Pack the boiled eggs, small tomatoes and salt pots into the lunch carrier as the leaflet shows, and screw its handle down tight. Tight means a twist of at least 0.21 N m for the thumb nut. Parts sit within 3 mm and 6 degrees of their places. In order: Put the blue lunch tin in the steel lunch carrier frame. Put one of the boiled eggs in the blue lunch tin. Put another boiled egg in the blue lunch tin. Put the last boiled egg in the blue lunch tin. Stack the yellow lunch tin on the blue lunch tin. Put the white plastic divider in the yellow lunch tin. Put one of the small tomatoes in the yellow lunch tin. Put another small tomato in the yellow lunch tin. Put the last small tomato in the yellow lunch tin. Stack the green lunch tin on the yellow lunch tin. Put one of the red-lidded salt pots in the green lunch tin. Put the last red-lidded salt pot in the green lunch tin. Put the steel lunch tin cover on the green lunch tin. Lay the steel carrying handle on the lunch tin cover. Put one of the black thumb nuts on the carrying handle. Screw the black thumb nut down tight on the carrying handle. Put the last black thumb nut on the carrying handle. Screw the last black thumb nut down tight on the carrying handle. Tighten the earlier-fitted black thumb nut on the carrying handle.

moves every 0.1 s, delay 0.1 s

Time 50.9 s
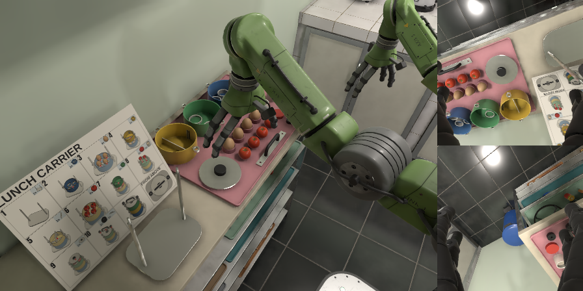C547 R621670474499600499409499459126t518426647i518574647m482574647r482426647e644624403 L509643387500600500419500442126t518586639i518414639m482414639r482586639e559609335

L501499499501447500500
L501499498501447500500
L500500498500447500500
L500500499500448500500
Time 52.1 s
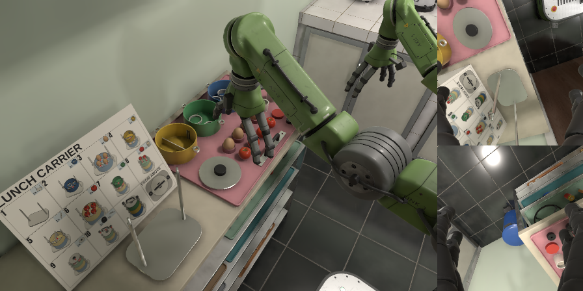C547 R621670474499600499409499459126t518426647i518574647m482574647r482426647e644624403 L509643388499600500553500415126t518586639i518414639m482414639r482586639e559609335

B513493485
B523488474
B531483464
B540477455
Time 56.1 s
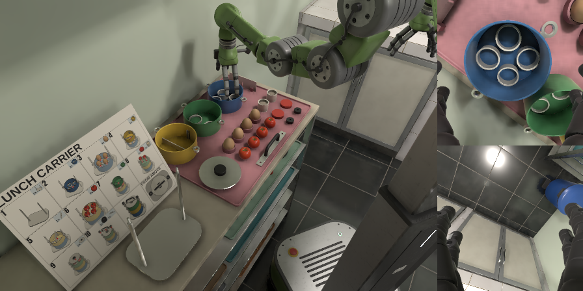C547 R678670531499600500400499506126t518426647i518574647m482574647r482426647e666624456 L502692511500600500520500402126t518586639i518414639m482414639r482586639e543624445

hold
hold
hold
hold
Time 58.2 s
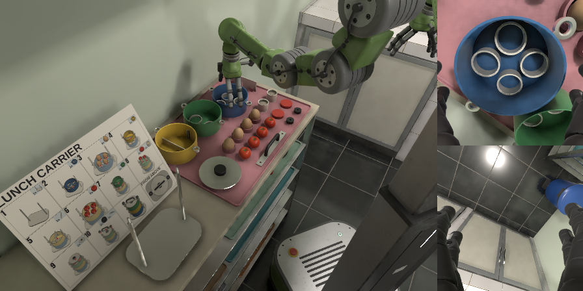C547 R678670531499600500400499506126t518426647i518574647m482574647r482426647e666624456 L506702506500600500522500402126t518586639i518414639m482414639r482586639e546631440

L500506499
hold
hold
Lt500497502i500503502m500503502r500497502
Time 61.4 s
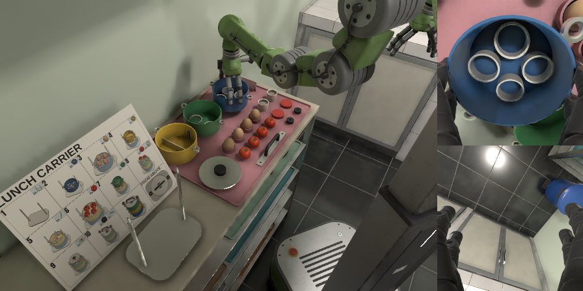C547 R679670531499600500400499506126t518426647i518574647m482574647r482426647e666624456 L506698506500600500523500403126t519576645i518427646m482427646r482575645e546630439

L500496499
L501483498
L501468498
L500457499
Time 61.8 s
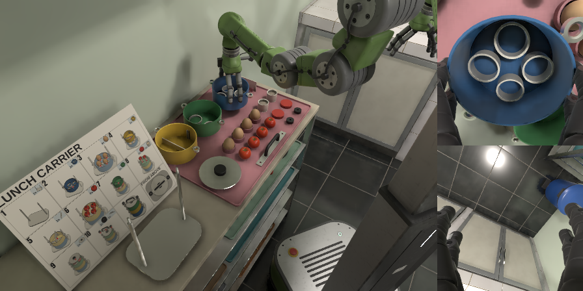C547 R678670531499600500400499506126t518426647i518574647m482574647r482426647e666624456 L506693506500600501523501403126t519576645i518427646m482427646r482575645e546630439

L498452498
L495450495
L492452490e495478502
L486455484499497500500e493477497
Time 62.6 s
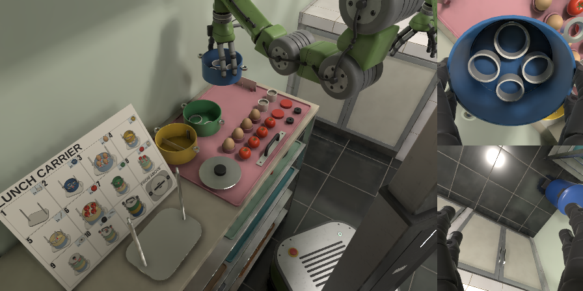C547 R679670531499600500400499506126t518426647i518574647m482574647r482426647e666625456 L496659495499600501534501406126t519575645i518427646m482427646r482575645e543617436

L463487455499483500500t499476506i501538506m501538506e487493484
L464489452499484500500e488494482
L466489450499484500500e489494482
L470490450500484500500e490493481
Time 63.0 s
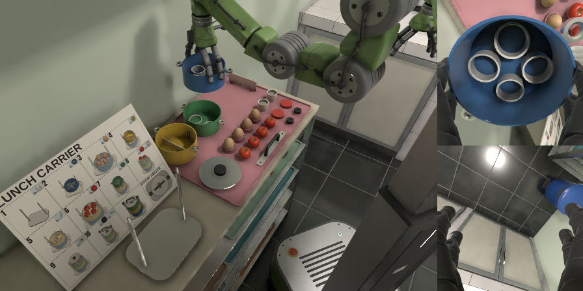C547 R678670531499600500400499506126t518426647i518574647m482574647r482426647e666624456 L481654476499600501555501416126t518575645i518427646m482427646r482575645e538614428

L472491449500484500500e492490481
L475490447499483500500e494490480
L477489446499483500500e494492481
L480490445499484500500e495494481
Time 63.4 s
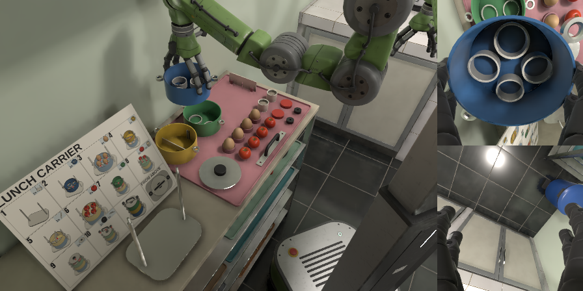C547 R678670531499600500400499506126t518426647i518574647m482574647r482426647e666624456 L470650455500600501573501432126t518575645i518427646m482427646r482575645e535611420

L482491444499484500500e495495481
L481491444499484501500e494495481
L481490443499484501500
L483490443499484500500
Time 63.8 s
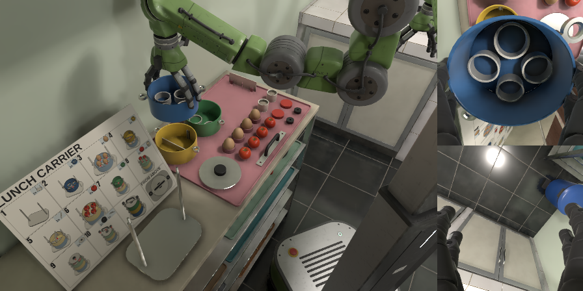C547 R678670531499600500400499506126t518426647i518574647m482574647r482426647e666624457 L462647432499600501587501451126t518575645i518427646m482427646r482575645e533609411

L485490443499483500500
L488490443499483500500
L492491442500484500500
L496490441500484501500
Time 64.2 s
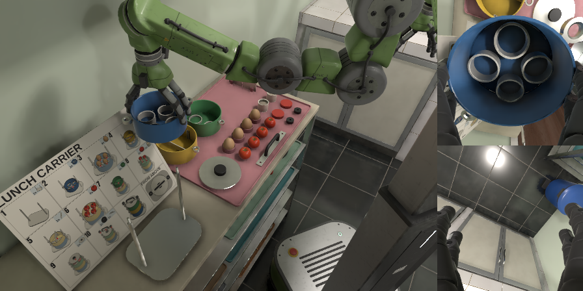C547 R678670531499600500400499506126t518426647i518574647m482574647r482426647e666624457 L456643408500600500596500473126t518575645i518427646m482427646r482575645e529606403

L500490442499484500500
L502490443499484500500
L504490444499484500500
L506491444499484500500e500491480
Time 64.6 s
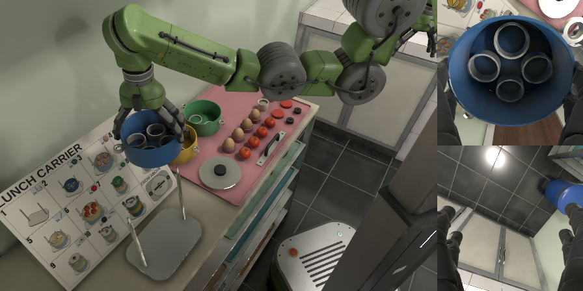C547 R678670530499600500400499506126t518426647i518574647m482574647r482426647e666624457 L455640384500600500600500496126t518575645i518427646m482427646r482575645e528604395

L507491444499484500500e499490479
L508497449499486500500e498498481
L507504458499488501500e500503484
L504512474500493501500e502506491
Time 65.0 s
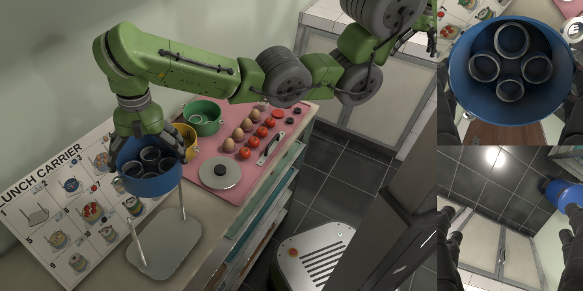C547 R678670530499600500400499506126t518426647i518574647m482574647r482426647e666625457 L458638362500600500599500517126t518575645i518427646m482427646r482575645e527601386

L501514488e502506496
L500511497e501506500
L501503500499500500500e501503501
hold
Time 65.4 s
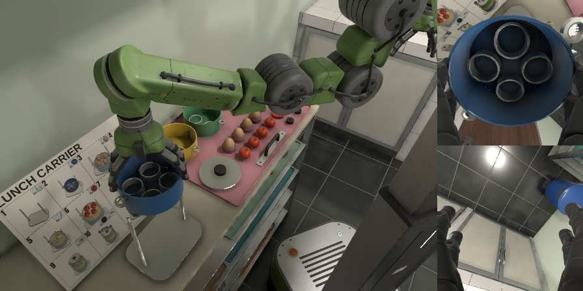C547 R678670530499600500400499506126t518426647i518574647m482574647r482426647e666625457 L458644357499600500598501521126t518575645i518427646m482427646r482575645e528603383

hold
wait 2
L502499500
hold
hold
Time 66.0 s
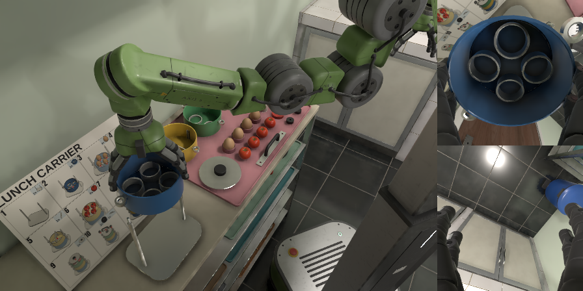C547 R678670530499600500400499506126t518426647i518574647m482574647r482426647e666625457 L458643357499600499598501521126t518575645i518427646m482427646r482575645e528604383

L502498500
hold
L502499500
L502505500
L502514500
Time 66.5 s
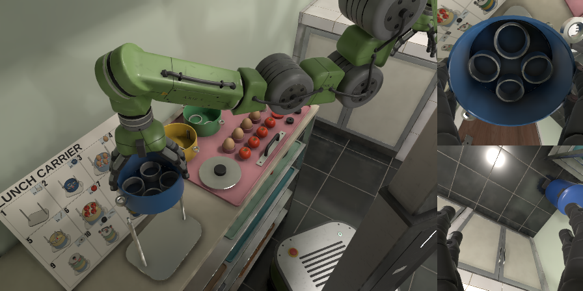C547 R678670530499600500400499506126t518426647i518574647m482574647r482426647e666625457 L458643358499600499598501521126t518575645i518427646m482427646r482575645e528604384

L501523500
L501528499
L501528499
L501524499
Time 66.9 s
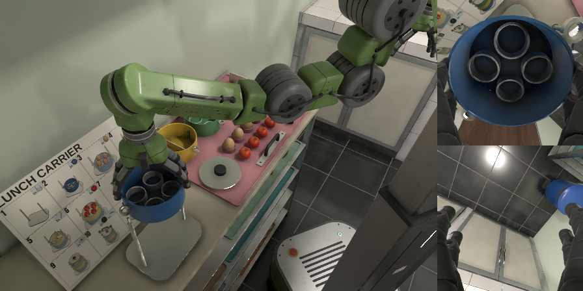C547 R678670530499600500400499506126t518426647i518574647m482574647r482426647e666625457 L458654358500600499598500521126t518575645i518427646m482427646r482575645e528610384

L501519499
L502515499
L503512499
L502510500
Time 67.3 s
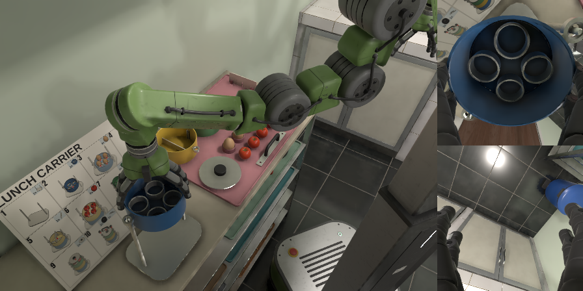C547 R678670530499600500400499506126t518426647i518574647m482574647r482426647e666625457 L458662357500600499598500521126t518575645i518427646m482427646r482575645e529615384

L502507500
hold
hold
hold
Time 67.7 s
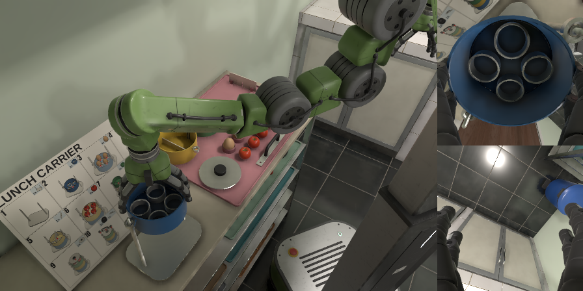C547 R678670530499600500400499506126t518426647i518574647m482574647r482426647e666625457 L458665358500600499598501521126t518575645i518427646m482427646r482575645e530618384

L501514499
L501530499
L501542499
L501544498e503515501
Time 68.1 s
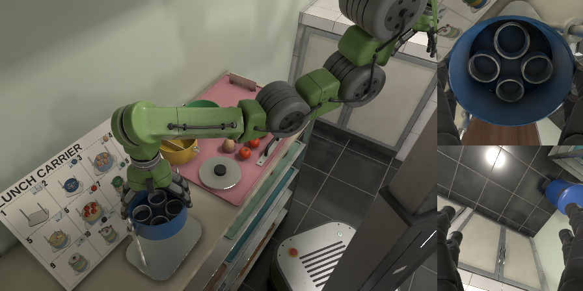C547 R678670530499600500400499506126t518426647i518574647m482574647r482426647e666625457 L458673357500600499598500521126t518575645i518427646m482427646r482575645e530621384

L502545498
L502544499
L501539499
L500532499
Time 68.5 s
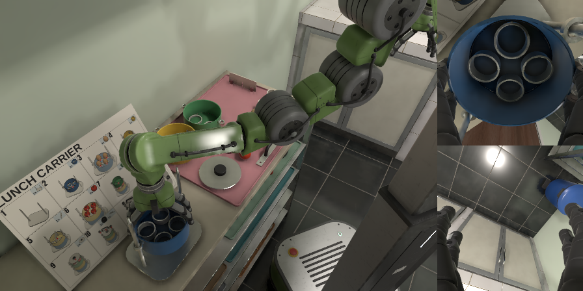C547 R678670531499600500400499506126t518426647i518574647m482574647r482426647e666625457 L458692357500600499598500521126t518575645i518427646m482427646r482575645e531627384

L500523499
L501516499
L501511500
L501508500
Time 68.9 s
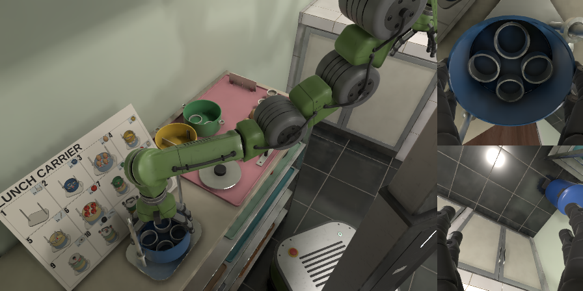C547 R678670531499600500400499506126t518426647i518574647m482574647r482426647e666625457 L458701357500600499598500521126t518575645i518427646m482427646r482575645e530630384

L501504500
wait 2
L501499500t500481505i500528506m500528506r500469507
Lt500494502i500509503m500509503r500490504
Lt500501500i500500501m500500501r500501500
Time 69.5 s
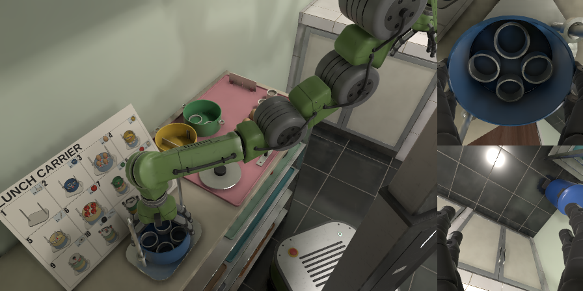C547 R678670530499600500400499506126t518426647i518574647m482574647r482426647e666625457 L458703357500600499598501521126t519576645i518425646m482426646r482576645e530631384

Lt500502500i500500501m500500501r500501500
Lt500502500i500500501m500499500r500501500
Lt500501500i500500499r500501500
Lt500503498i500497498m500497498r500503498
Lt500508494i500491493m500490493r500508494
Lt500509493i500488492m500487491r500510492
Lt500506496i500492495m500492495r500506496
Lt500501499i500497498m500497498r500502499
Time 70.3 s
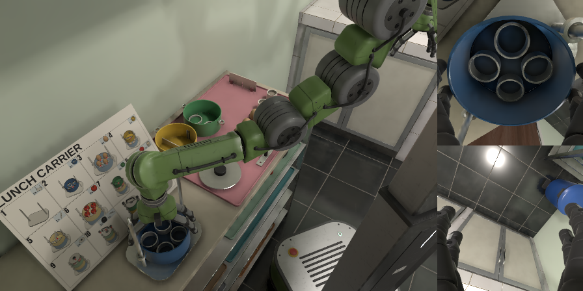C547 R678670530499600500400499506126t518426647i518574647m482574647r482426647e666625457 L458703357499600499598501521126t519586639i518416640m482416640r482586640e530631385

Lr500499501
L501499499
L501494499
L501488499
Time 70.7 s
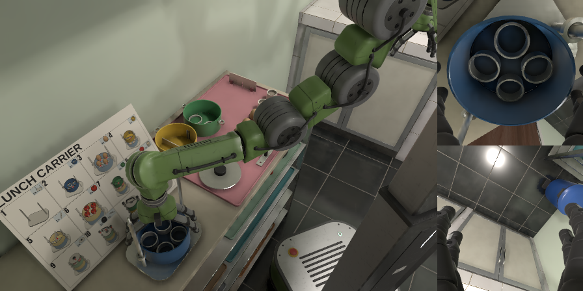C547 R678670530499600500400499506126t518426647i518574647m482574647r482426647e666625457 L458703357500600499598501521126t519587638i518413638m482413638r482588638e530631384

L501481499
L502476500
L501470500
L502469500
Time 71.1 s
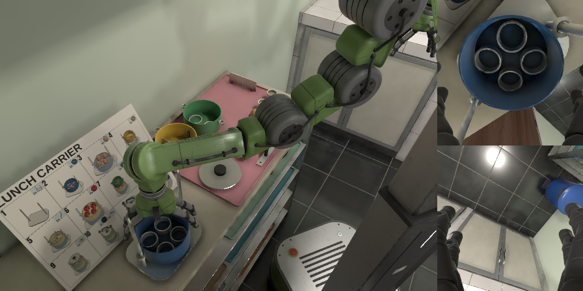C547 R678670530499600500400499506126t518426647i518574647m482574647r482426647e666625457 L458695357499600499598501521126t519587638i518413638m482413638r482587639e531630385

L501472500
L501479500
L501488500
hold
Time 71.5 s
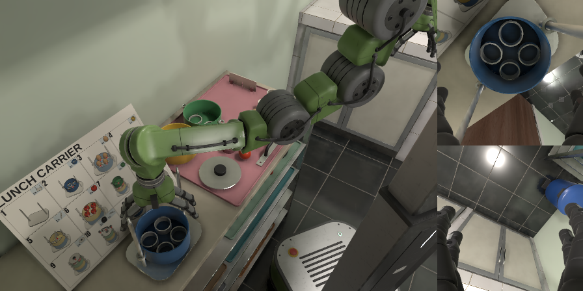C547 R678670531499600500400499506126t518426647i518574647m482574647r482426647e666625457 L458685358499600499598501521126t519587638i518413638m482413638r482587639e531627385

hold
hold
L500485500
L500470501
L504461506500501500500
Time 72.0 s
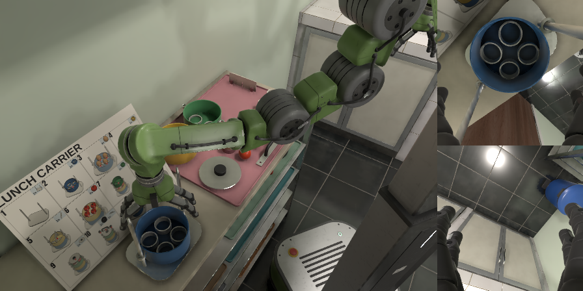C547 R678670530499600500400499506126t518426647i518574647m482574647r482426647e666625457 L458683358500600499598501521126t519587638i518413638m482413638r482587639e531626385

L510464514501502499500
L517475530501505499500
L523489544500508500500e524500520
L527498550500509499500e531503522
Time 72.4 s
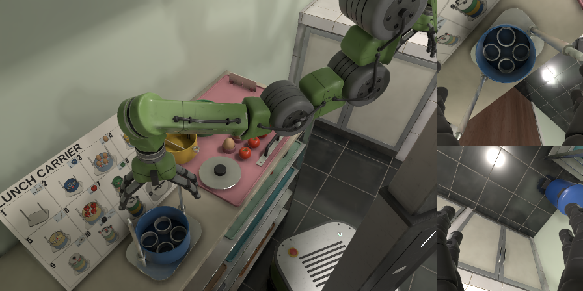C547 R678669530499600500400499506126t518426647i518574647m482574647r482426647e666625457 L461669364499600500598501518126t519587638i518413638m482413638r482587639e534622387

L528499551501509499500e529502519
L526501553501510496500
L523503554501510494500
L519506554501510493500
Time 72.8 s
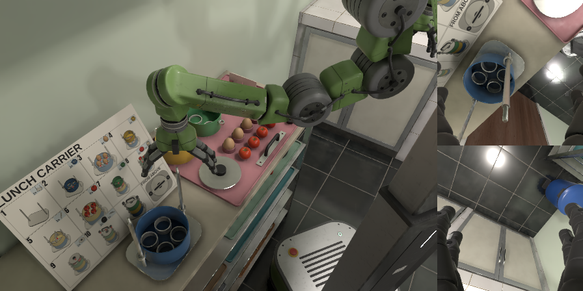C547 R678670531499600500400499506126t518426647i518574647m482574647r482426647e666625457 L472668385500600499600500505126t519587638i518413638m482413638r482587639e546623396

L516510553500510493500
L513514554500511494500
L511516555500511497500
L510518555501511500500
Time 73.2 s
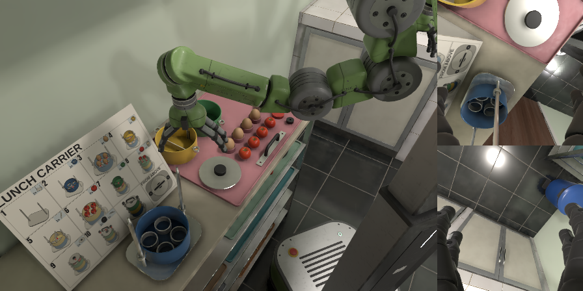C547 R678670531499600500400499506126t518426647i518574647m482574647r482426647e666625457 L478672408509600498599491490126t519587638i518413638m482413638r482587639e548623402

L509521555502511503500e505514512
L507520549503510506500e508513509
L507518541503509507500
L505513531503507506500
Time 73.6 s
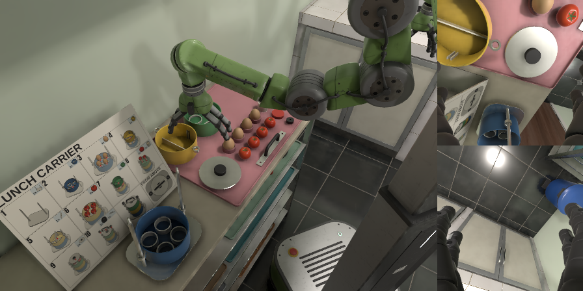C547 R678670531499600500400499506126t518426647i518574647m482574647r482426647e666625457 L481680430506600497597494475126t519587638i518413638m482413638r482587639e550628406

L502509521503505504500
L501505511
hold
hold
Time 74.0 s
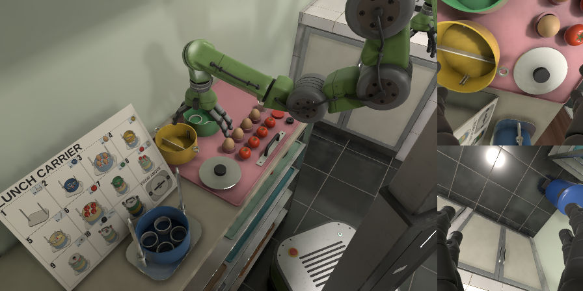C547 R678670531499600500400499506126t518426647i518574647m482574647r482426647e666625457 L482684440500600499595500468126t519587638i518413638m482413638r482587639e552632408

hold
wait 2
L500500499
L499500499
hold
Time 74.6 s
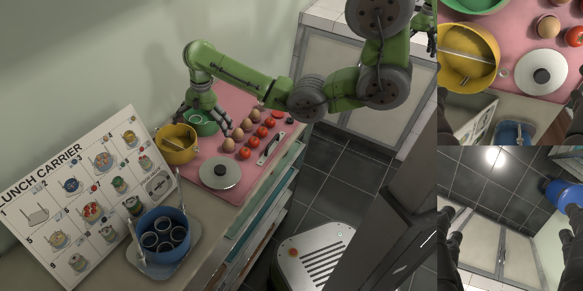C547 R678670531499600500400499506126t518426647i518574647m482574647r482426647e666625457 L482684440500600500595500468126t519587638i518413638m482413638r482587639e552632408

hold
hold
B496499500
B485497502
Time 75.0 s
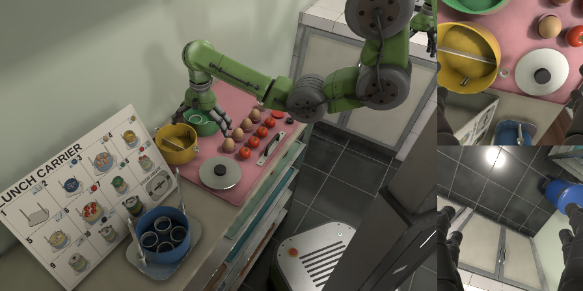C547 R678670531499600500400499506126t518426647i518574647m482574647r482426647e666625457 L482685440500600500595500468126t519587638i518413638m482413638r482587639e552632408

B473495503
B469495503
B476496502
hold
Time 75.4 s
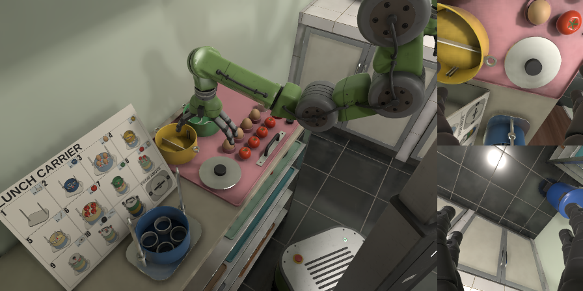C547 R683669522499600500400499505126t518426647i518574647m482574647r482426647e670625449 L487684430500600500595500468126t519587638i518413638m482413638r482587639e557632400

L498502504
hold
hold
hold
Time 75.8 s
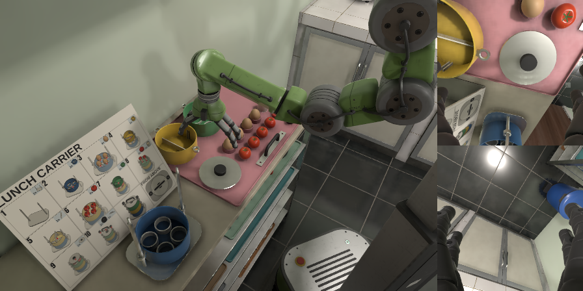C547 R683670521499600500400499505126t518426647i518574647m482574647r482426647e672625447 L488685429500600500595500468126t519587638i518413638m482413638r482587639e558632397

hold
hold
hold
hold
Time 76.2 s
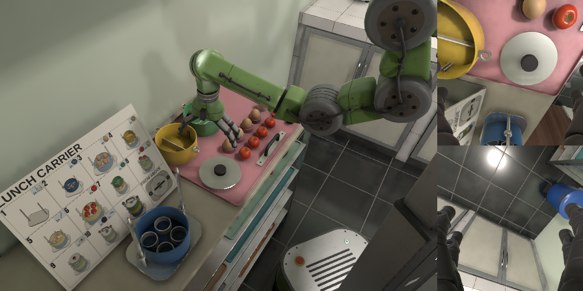C547 R684669520499600500400499505126t518426647i518574647m482574647r482426647e671625447 L488684429499600500595501469126t519587638i518413638m482413638r482587639e558632397

hold
R499501502 L506507509498500499500t500499501i500501501m500502502r500496502
L514513514497500498500t500494505i500506505m500508506r500491506
L522518519497500500500t500489507i500511507m500513508r500487508
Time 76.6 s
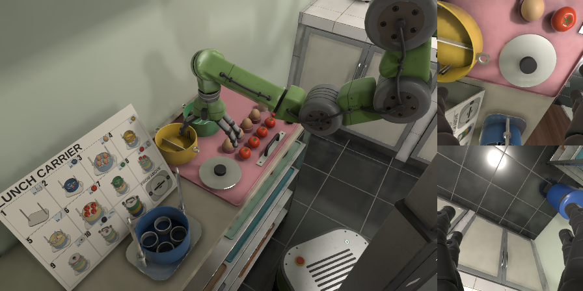C547 R683670521499600500400499505126t518426647i518574647m482574647r482426647e672625447 L489686431501600498595499469126t519586639i518414639m482413639r482586639e558632398

L526520522497500502500t500489507i500512507m500514507r500488506
L525520521498501502500t500489505i500513505m500515504r500487504
L521517518499501502500t500492502i500512502m500512501r500488501
L515513514499500501500t500494500i500511501m500511500r500488500
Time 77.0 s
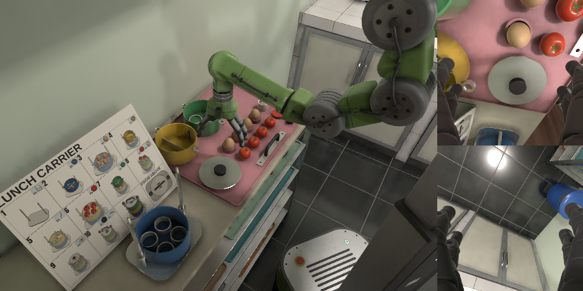C547 R684670521499600500400499505126t518426647i518574647m482574647r482426647e672625447 L499694440499600494595499468126t519573647i518427646m482430647r482570647e562636399

L511510509499500501500t500496500i500512500m500511500r500489500
L505505504t500495500i500512500m500512500r500489500
L502501500t500491500i500511500m500512500r500488500
Lt500490500i500512500m500512500r500488500
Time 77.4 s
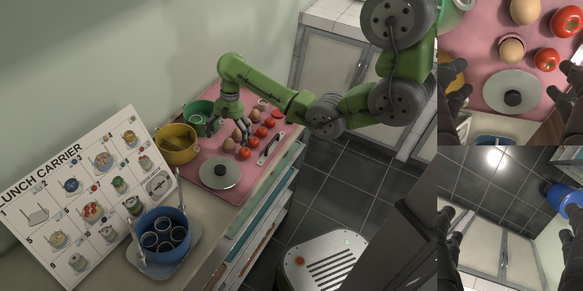C547 R684670521499600500400499505126t518426647i518574647m482574647r482426647e672625447 L502698444497600492595500468107t519566647i518442647m482444647r482556647e564637399

Lt500490500i500512500m500512500r500488500
Lt500491500i500512500m500512500r500488500
Lt500491500i500512500m500512500r500488500
Lt500491500i500511500m500505500r500495500
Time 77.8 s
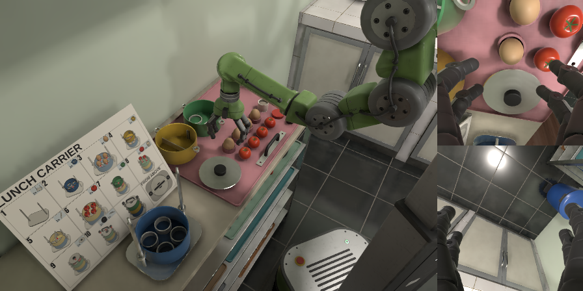C547 R684670521499600500400499505126t518426647i518574647m482574647r482426647e672625447 L503698443497600493595500468081t518553647i518456647m482458647r482542647e564637399

Lt500490500i500505500m500505500r500495500
Lt500490500i500505500m500504500r500496500
Lt500490500
Lt500499499i500505499m500504499r500496499
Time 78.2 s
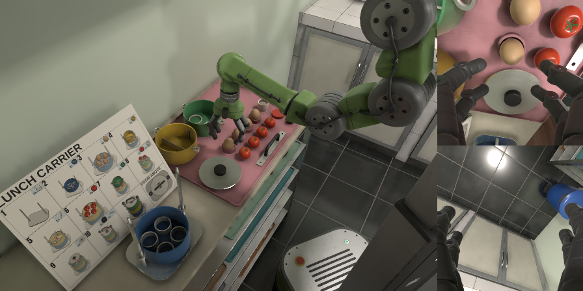C547 R684670521499600500400499505126t518426647i518574647m482574647r482426647e672625447 L502698443497600493595500468061t518541647i518464647m482465647r482535647e564637399

Lt500492498i500514497m500514497r500486497
Lt500496500i500499500m500499500r500500501
L500505498t500493500i500505500m500505500r500495500
L500513496t500500501i500493501m500493501r500507501
